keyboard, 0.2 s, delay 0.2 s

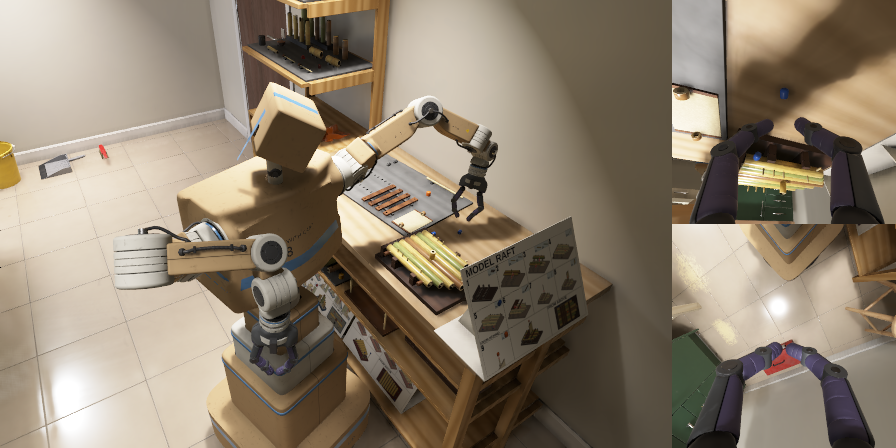R -125 838 593, -7 100 -3, 100 7 3, 3, tips 0 -10 146, 0 10 146. L 450 931 1289, -20 93 -30, 85 1 -52, 24, tips 0 20 146, 0 -20 147. Base. Camera 1010, 0 60 80, 100 -1 0

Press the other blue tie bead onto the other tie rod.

R> x1 L> a1 w1 e1
